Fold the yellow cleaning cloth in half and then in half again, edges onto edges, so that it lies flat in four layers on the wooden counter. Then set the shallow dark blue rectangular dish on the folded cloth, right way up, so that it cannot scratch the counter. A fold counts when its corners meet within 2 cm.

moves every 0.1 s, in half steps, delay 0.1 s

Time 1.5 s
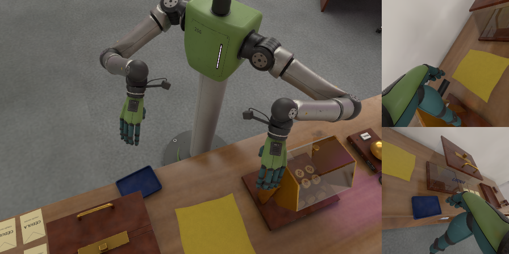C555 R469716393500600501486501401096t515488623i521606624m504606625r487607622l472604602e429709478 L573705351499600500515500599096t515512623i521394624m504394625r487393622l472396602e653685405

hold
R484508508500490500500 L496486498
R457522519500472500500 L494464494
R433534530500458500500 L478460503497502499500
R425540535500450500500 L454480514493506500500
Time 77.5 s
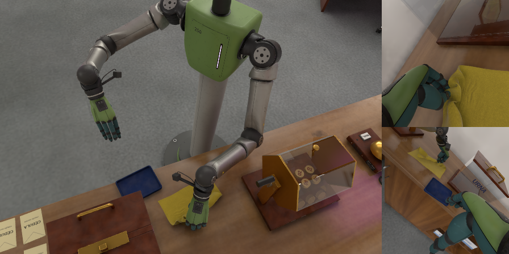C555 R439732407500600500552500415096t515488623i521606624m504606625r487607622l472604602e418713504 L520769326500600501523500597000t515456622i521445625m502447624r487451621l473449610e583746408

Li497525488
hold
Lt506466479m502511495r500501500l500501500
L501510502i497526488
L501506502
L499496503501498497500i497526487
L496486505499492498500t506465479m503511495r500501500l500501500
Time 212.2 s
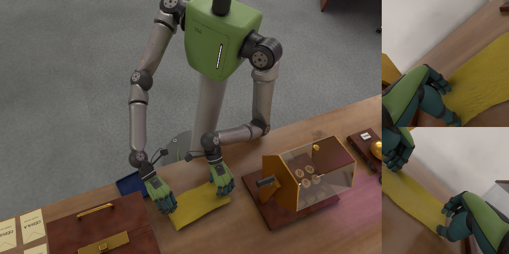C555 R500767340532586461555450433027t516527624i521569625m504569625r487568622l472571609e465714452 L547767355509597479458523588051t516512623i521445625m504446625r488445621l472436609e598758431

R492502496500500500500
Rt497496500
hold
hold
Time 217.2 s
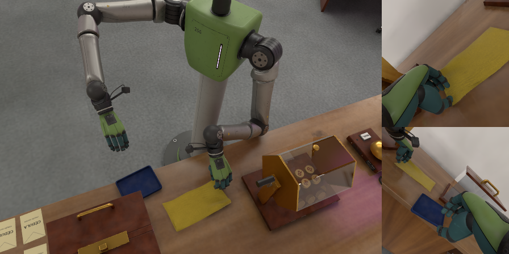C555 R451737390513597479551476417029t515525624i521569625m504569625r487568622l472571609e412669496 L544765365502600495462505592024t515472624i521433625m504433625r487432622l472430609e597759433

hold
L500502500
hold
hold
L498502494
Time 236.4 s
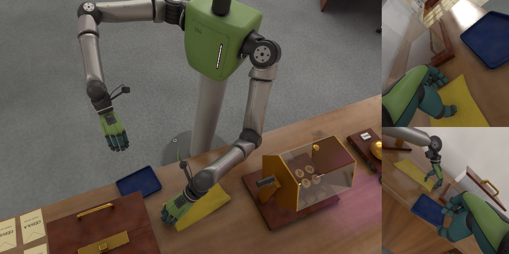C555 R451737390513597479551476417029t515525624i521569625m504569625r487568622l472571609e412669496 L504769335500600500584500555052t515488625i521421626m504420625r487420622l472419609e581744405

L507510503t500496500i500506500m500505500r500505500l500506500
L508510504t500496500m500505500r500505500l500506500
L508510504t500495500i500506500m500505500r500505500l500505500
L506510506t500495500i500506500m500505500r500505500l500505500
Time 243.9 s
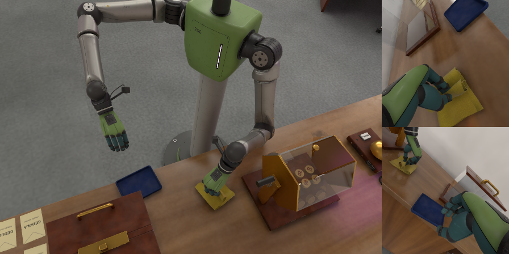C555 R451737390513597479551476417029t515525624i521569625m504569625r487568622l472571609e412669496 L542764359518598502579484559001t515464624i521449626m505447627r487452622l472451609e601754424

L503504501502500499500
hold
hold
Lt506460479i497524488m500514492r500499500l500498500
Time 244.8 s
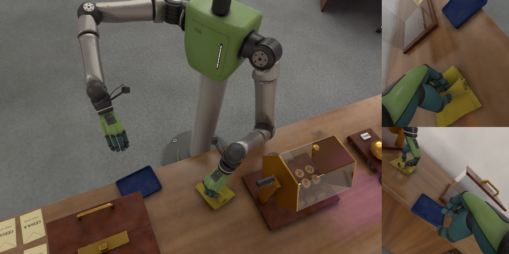C555 R451737390513597479551476417029t515525624i521569625m504569625r487568622l472571609e412669496 L542764359519598503579483559021t515471624i521435625m504433625r487436622l472432610e602754424

Lt500504500i500497500l500496500
Li500501500m500501500l500497500
L509500506502496496500t500499500
L523500516507486488500i500501500
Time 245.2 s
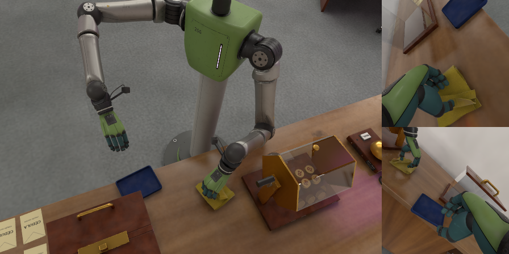C555 R451737390513597479551476417029t515525624i521569625m504569625r487568622l472571609e412669496 L542764359519598504578482559034t515478624i521429625m504429625r488429622l472427609e602754424

L534500523511480483500r500502500l500502500
L539500527508480483500r499500500l501500500
L539496527501480487500l500499500
L538484528492480491500r500499500l500499500
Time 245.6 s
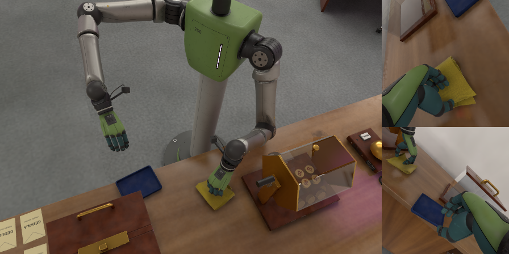C555 R451737390513597479551476417029t515525624i521569625m504569625r487568622l472571609e412669496 L550764365529595512567471568032t515477624i521429625m504430625r487430622l473428609e604754426

L532472527482482495500
L524462522478484495500
L516466513482488498500
L506482506
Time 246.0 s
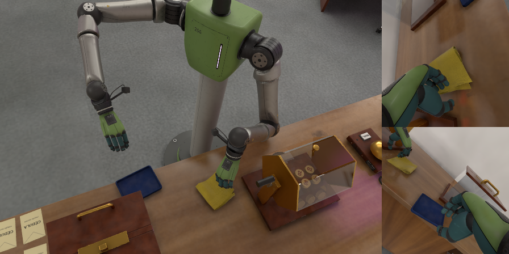C555 R451737390513597479551476417029t515525624i521569625m504569625r487568622l472571609e412669496 L557758370531595504556478580032t515477624i521429625m504430625r488429622l473427609e609755430

hold
hold
hold
L493504504492510506500t500496500i500505500m500505500r500505500l500505500
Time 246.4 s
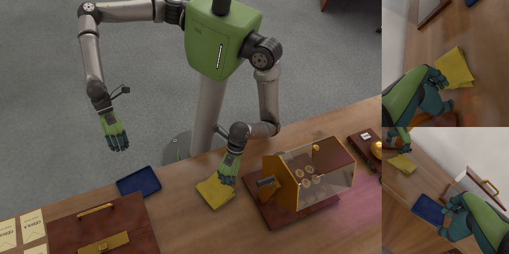C555 R451737390513597479551476417029t515525624i521569625m504569625r487568622l472571609e412669497 L557757370531595503555480581032t515477624i521429625m504430625r488429622l473427609e609755430

L488508510485522510500i500509500
L487508516483526514500t500496500i500504500m500505500r500505500l500505500
L484508515482526517500t500496500i500505500m500505500r500505500l500505500
L484508515481526515500m500504500e533502557
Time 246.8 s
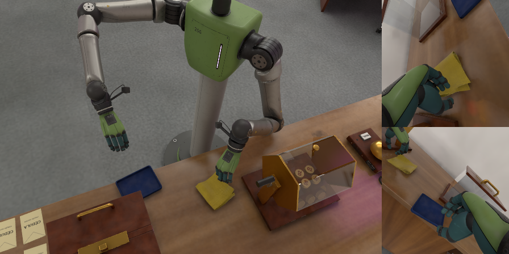C555 R451737390513597479551476417029t515525624i521569625m504569625r487568622l472571609e412669496 L554758372521597486570495571021t515472624i521436625m504436625r488436622l473433609e616756440

L487508516483526514500t500497500
L487510516483526514500
L486510514481526515500t501488497i500507498m500504499
L487510513482526517500t500499500i500501500m500501500
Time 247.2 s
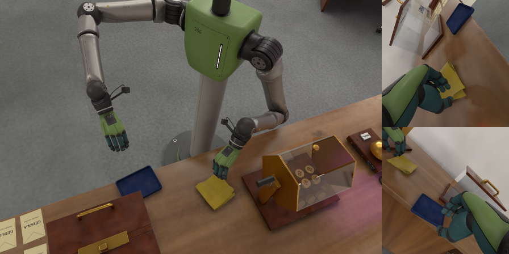C555 R451737390513597479551476417029t515525624i521569625m504569625r487568622l472571609e412669497 L550760375506595469582512555012t515467624i521441625m504439625r488438622l473436609e625754451

L491514511484522513500t501493498i500503499m500502499
L492526510491512508500t499504501i500496501m500498500
L492530510
L494522506t499504502m500498501
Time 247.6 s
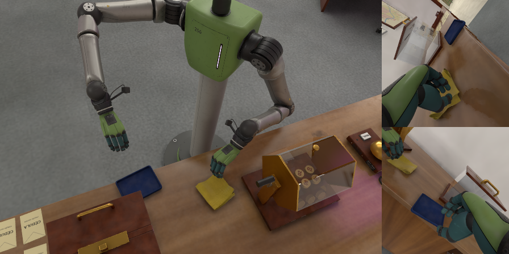C555 R451737390513597479551476417029t515525624i521569625m504569625r487568622l472571609e412669497 L548764377497593462586522546011t515466623i521440625m504439625r488438622l473436609e629752458

Lt500502501
hold
hold
L501500502
L503504501
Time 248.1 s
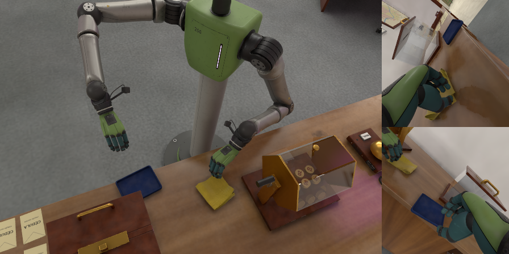C555 R451737390513597479551476417029t515525624i521569625m504569625r487568622l472571609e412669496 L548766377497593462586522546014t515468624i521439625m504438625r488438622l473436609e629752459

L504508499
L502510499500502500500
L500508500
L500508500
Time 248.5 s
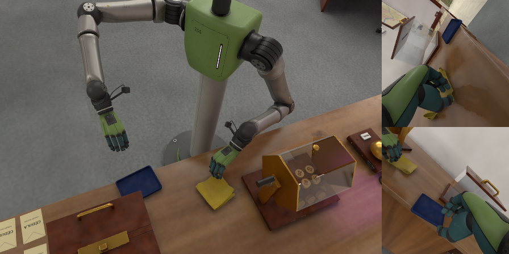C555 R451737390513597479551476417029t515525624i521569625m504569625r487568622l472571609e412669496 L548767377496593462587522545014t515468624i521439625m504438625r488438622l473436609e630752460

L500510500
L500508500
L500500500
hold
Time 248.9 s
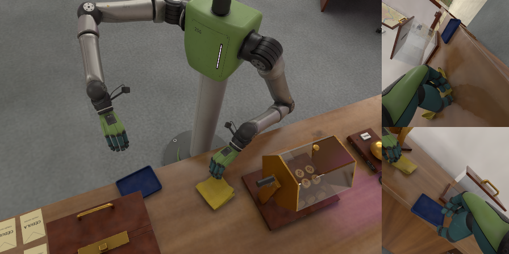C555 R451737390513597479551476417029t515525624i521569625m504569625r487568622l472571609e412669496 L548768377497593462587521545014t514467624i521439625m504438625r488438622l473436609e630752460

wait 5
L500502500
hold
hold
Lt501501500
hold
hold
L499504498504498492500
L498506497507496488500
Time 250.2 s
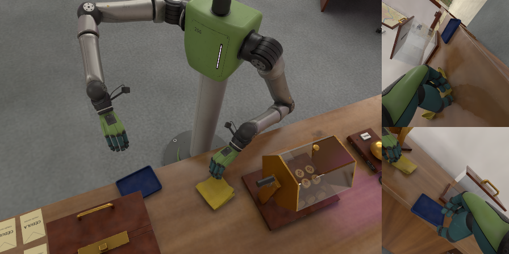C555 R451737390513597479551476417029t515525624i521569625m504569625r487568622l472571609e412669496 L548768377497593463587521545013t515467624i521439625m504438625r488438622l473436609e629752459

L498506497506496491500
L500504500502498496500t501501501
hold
hold
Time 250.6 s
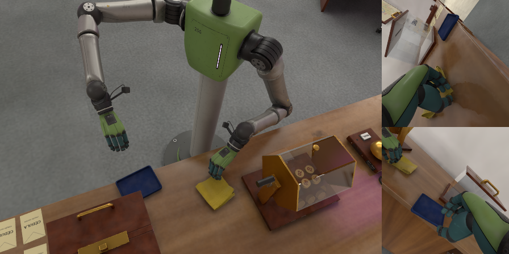C555 R451737390513597479551476417029t515525624i521569625m504569625r487568622l472571609e412669496 L548768377503594466587514548013t515467624i521439625m504438625r488438622l473436609e627753457

Lt502502501
hold
Lt502503501
L499506498504498495500
L498506497507496488500
L499506498506496491500
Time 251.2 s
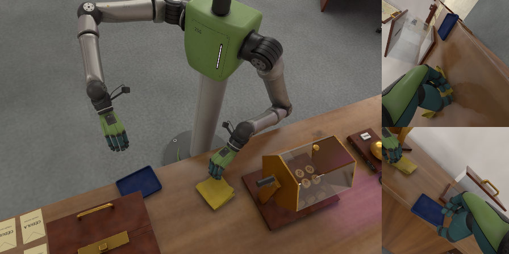C555 R451737390513597479551476417029t515525624i521569625m504569625r487568622l472571609e412669496 L548768377506594467586511549013t515467625i521439625m504438625r488438622l473436609e625754454

hold
Lt502504500
hold
hold
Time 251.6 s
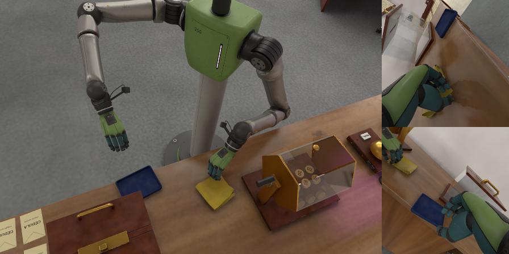C555 R451737390513597479551476417029t515525624i521569625m504569625r487568622l472571609e412669496 L548769377509595469586508550014t515468624i521439625m504438625r488438622l473436609e625754453

hold
L504506502t500500501i500502500m500503500r500503500l500503500
L507508503t500497500i500505500m500505500r500505500l500505500
L508508504498500501500t500496500m500505500r500505500l500505500
L507508503t500499500i500501500m500501500r500504500l500504500
